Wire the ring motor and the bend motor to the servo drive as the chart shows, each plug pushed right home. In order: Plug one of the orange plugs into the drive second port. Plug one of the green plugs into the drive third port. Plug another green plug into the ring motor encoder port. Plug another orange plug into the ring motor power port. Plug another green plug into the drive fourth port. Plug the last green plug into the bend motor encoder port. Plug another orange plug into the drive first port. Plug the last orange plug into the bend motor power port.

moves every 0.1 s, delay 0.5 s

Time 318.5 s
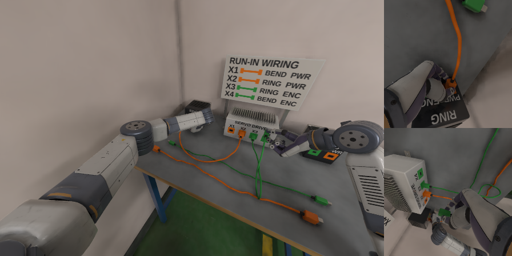C536 R576580349444511582504599490005t516532624i516559626m506545563r490543556l478542551e615606256 L495612423459512591496401512008t517468624i515436625m507455563r490457556l478459551e455570334 E516536

Lt498509500i499494500m499501506r500502506l500502505
Lt499505500m499500506r500501504l500501504
Li500501500m500500506r500503504l500500502
Li500501500m500500505r500502504l500500502
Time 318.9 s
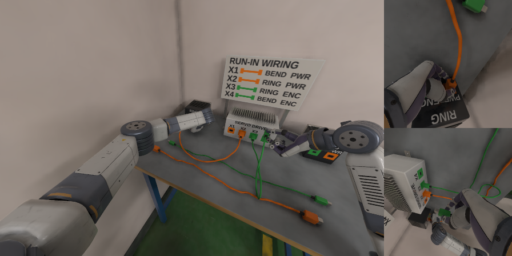C536 R576580350444511582504599490005t516532624i516559626m506545563r490543556l478542551e615606256 L495611423459512590496401512012t517471624i516433626m507455563r490457556l478459551e455570334 E516536

Lt499499501
L501500500l500500502
L504500496m500500501r500499502l500500502
L508500491
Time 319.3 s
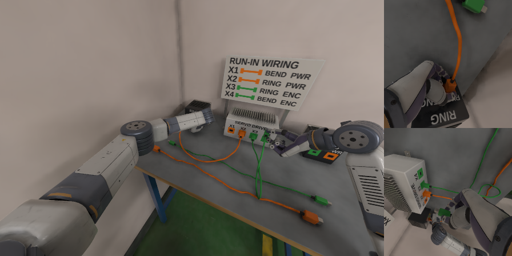C536 R576580350444511582504599490005t517532624i516559626m506545563r490543556l478542551e615606256 L495612423459513590496401512024t516480624i515426626m506456569r490459561l478460555e455570334 E516536

L511499486
L512497483l501500501
L511493482500498498500
L509487482501496496500
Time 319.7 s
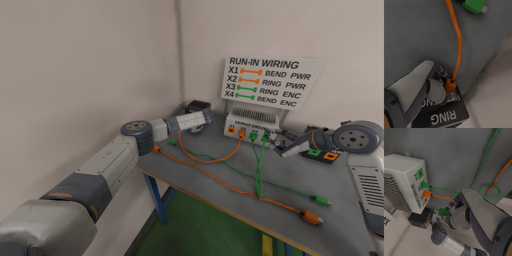C536 R576580350444511582504599490005t517532624i516559626m506545563r490543556l478542551e615606256 L495612423459513590496401512024t515480625i515427626m506456574r490461564l478460557e455570334 E516536

L508476481500493493500
L507466481500491491500e499483503
L505464485500489490500
L501468490500488490500
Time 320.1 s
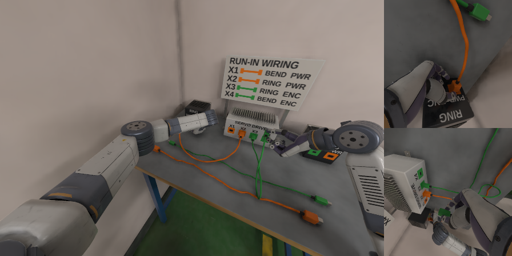C536 R576580350444511582504599490005t517532624i516559626m506545563r490543556l478542551e615606256 L499611418459513590496401512023t515479625i515427626m506456574r490460566l478461559e456570334 E516536

L499475495500488489500
L498479497500487488500
L498482498500487487500
L498483498500487488500
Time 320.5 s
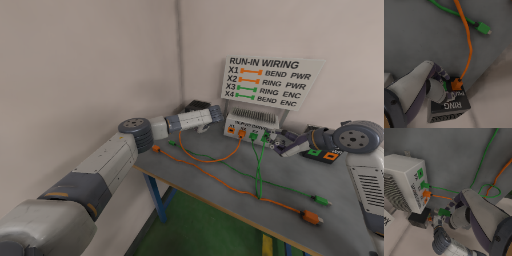C536 R576580350444511582504599490005t517532624i516559626m506545563r490543556l478542551e615606256 L502602410453516587486402511023t515479625i515427626m506456574r490460566l479461559e455566334 E516536

L497484499500487488500
L497485500500487488500
L497486500501487488500
L497487499501487488500
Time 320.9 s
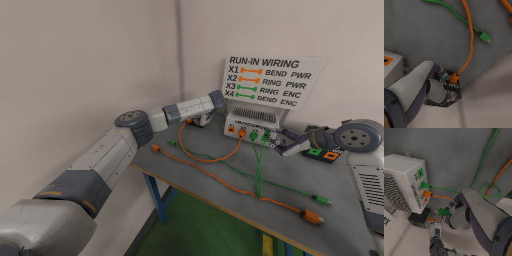C536 R576579350444511582504599490005t517532624i516559626m506545563r490543556l478542551e615605256 L502591407442524578470405507023t515479625i515427626m506456574r490460566l479461559e455561335 E516536

L497488499500487487500
L496488500500488487500
L495488501500488488500
L495487502500487488500
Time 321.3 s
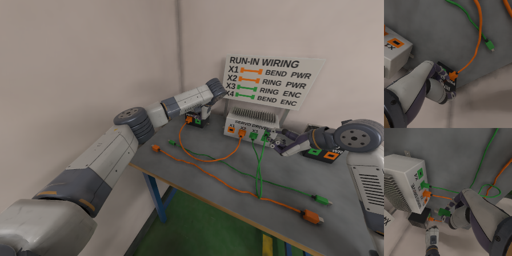C536 R576579350444511582504599490005t517532624i516559626m506545563r490543556l478542551e615605256 L501585406434535566453412500023t515479625i515427626m506456574r490460566l479461559e456558335 E516536

L496487502500487488500
L496487502500487488500
L495488502500487488500
L495488501500487488500
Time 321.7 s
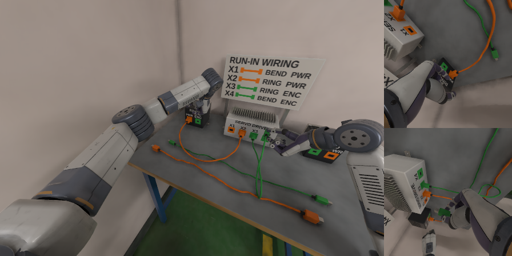C536 R576579350444511582504599490005t517532624i516559626m506545563r490543556l478542551e615605256 L499580405431547554439422490023t515479625i515427626m506456574r490460566l479461559e455556335 E516536

L495487501501488488500
L495486501501488488500
L495485502500487488500
L495486502500487488500
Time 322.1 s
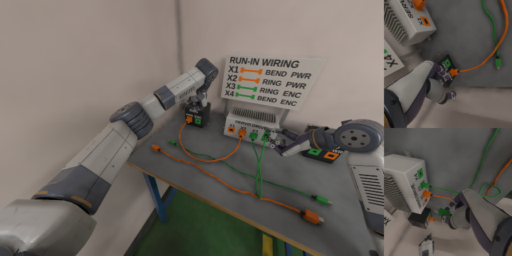C536 R576579350444511582504599490005t517532624i516559626m506545563r490543556l478542551e615605256 L498575405431559542429433478023t515479625i515427626m506456574r490460566l479461559e454554335 E516536

L494486501500487487500
L493486501500487487500e489494500
L492486502500487488500
L492487502501487488500
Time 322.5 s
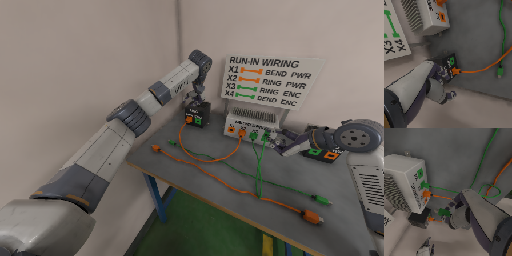C536 R576579350444511582504599490005t517532624i516559626m506545563r490543556l478542551e615605256 L496571405436570530424446465023t515479625i515427626m506456574r490460566l479461559e453552335 E516536

L493488502500487488500
L493487502500488488500
L492487502500488488500
L491487502500487487500
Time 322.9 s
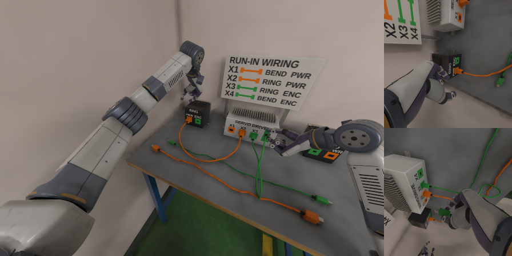C536 R576580350444511582504599490005t517532624i516559626m506545563r490543556l478542551e615606256 L494566405445581519423459451023t515479625i515427626m506456574r490460566l479461559e450551335 E516536

L491488502500487487500
L491488502500487488500
L492488503500488489500
L493488503501488489500
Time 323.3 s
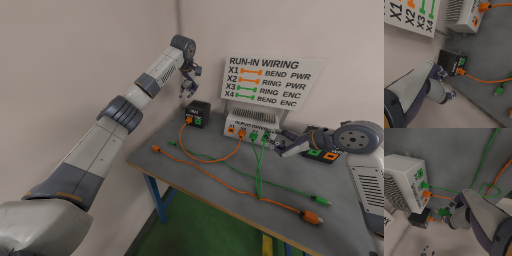C536 R576580350444511582504599490005t517532624i516559626m506545563r490543556l478542551e615606256 L491561406457590510427472437023t515479625i515427626m506456574r490460566l479461559e447550335 E516536

L493489502501489489500
L493490502500490490500
L493491502500491491500
L494492502500492492500
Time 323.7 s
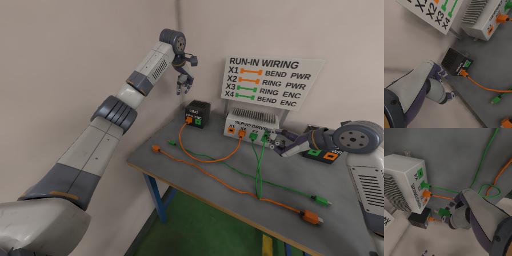C536 R576580350444511582504599490005t517532624i516559626m506545563r490543556l478542551e615606256 L488556406472596504436484425023t515479625i515427626m506456574r490460566l479461559e442550335 E516536

L495494502500493494500
L496495502500494495500
L496495501500495495500
Rt500519494 L497496500500496496500
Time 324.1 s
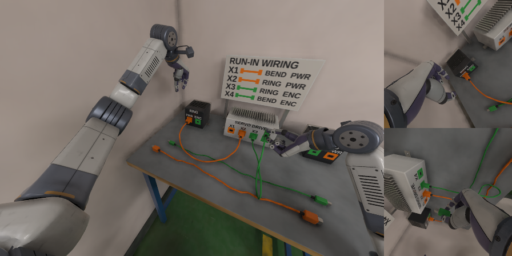C536 R576580350444511582504599490005t517532624i516559626m506545563r490543556l478542551e615606256 L486552407487599501447494415023t515479625i515427626m506456574r490460566l479461559e439550335 E516536

L498497500
hold
hold
L500500500
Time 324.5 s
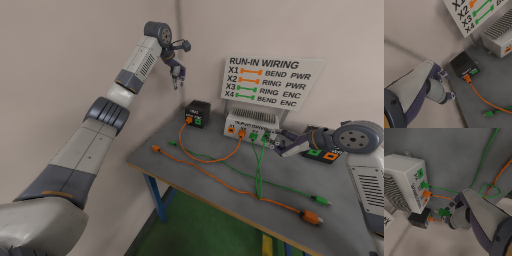C536 R576580350444511582504599490005t517532624i516559626m506545563r490543556l478542551e615606256 L484549408496600500456498410023t515479625i515427626m506456574r490460566l479461559e437550334 E516536

hold
hold
Rt503519494
hold
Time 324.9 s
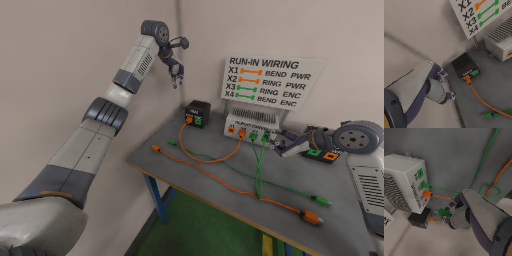C536 R576580350444511582504599490005t516532625i516559626m506545563r490543556l478542551e615606256 L484548408500600500459500409023t515479625i515427626m506456574r490460566l479461559e436551334 E516536

hold
hold
hold
hold
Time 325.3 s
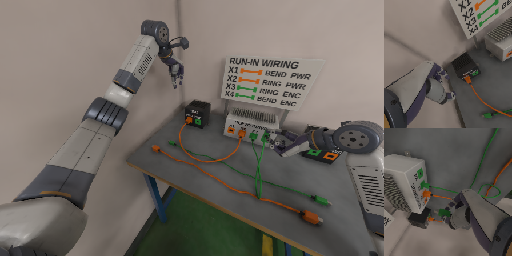C536 R576580350444511582504599490005t516532625i516559626m506545563r490543556l478542551e615606256 L484548408500600500459500409023t515479625i515427626m506456574r490460566l479461559e436551334 E516536

hold
hold
hold
hold
hold
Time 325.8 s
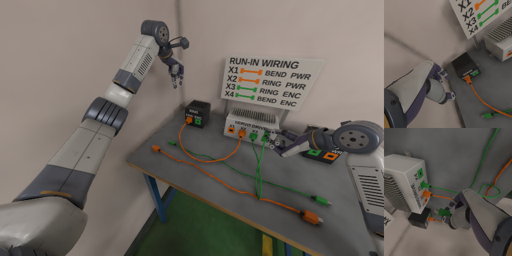C536 R576580350444511582504599490005t517532625i516559626m506545563r490543556l478542551e615606256 L484548408500600500459500409023t515479625i515427626m506456574r490460566l479461559e436551334 E516536

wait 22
R500498500 L500499500
R500493500e500493501 L500493500e498492500
R500484500e500485501 L500484500e498483500
R500476500e500478501 L499476500e499476500
R500473499e500475502 L499473499e501475500
R500474500e500475502 L500474500e501475500
R500478500e500477500 L501478500e500477500
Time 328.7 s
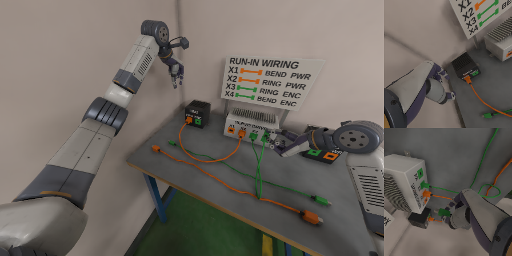C536 R576580350444511582504599490005t517532625i516559626m506545563r490543556l478542551e615606256 L484548408500600500459500409023t515479625i515427626m506456574r490460566l479461559e436550334 E516536

R500486500e500482497 L501486500e498484500
L500494500
R500499500
hold
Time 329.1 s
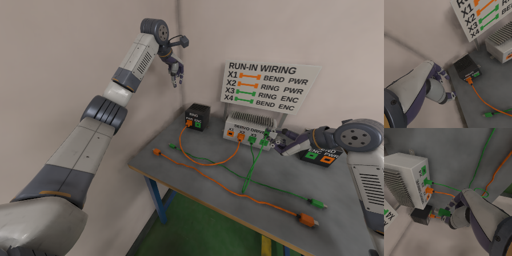C536 R576579350444511582504599490005t517532625i516559626m506545563r490543556l478542551e615605257 L483547408500600500459500409023t515479625i515427626m506456574r490460566l479461559e436549334 E516536

hold
hold
hold
hold
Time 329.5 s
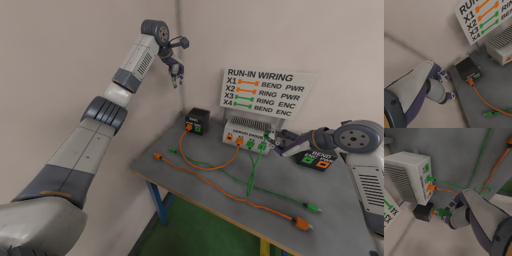C536 R576580350444511582504599490005t517532625i516559626m506545563r490543556l478542551e615606256 L484548408500600500459500409023t515479625i515427626m506456574r490460566l479461559e436550334 E516536

B500500506
B500500521
Rt503519494 B500500538
B500500548
